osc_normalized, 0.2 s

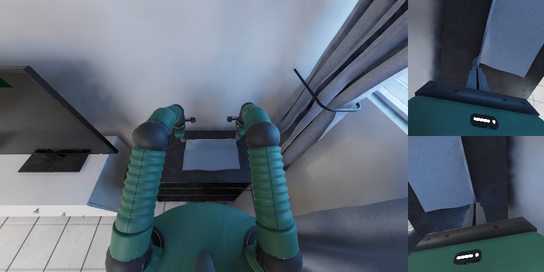R 613 -219 853, 4 1 -100, 100 5 4, 3. L 598 135 854, 4 1 -100, -100 -5 -4, 2. Base. Head 0 54. Camera 110 -1 1584, 58 0 -82, 0 -100 0

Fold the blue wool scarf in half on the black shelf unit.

[-0.165, -0.026, 0.141, 0.003, -0.108, -0.001, 0.89, -0.144, -0.024, 0.142, -0.002, -0.100, 0.001, 1.00, 0.000, 0.000, 0.000, 0.000, 0.000]
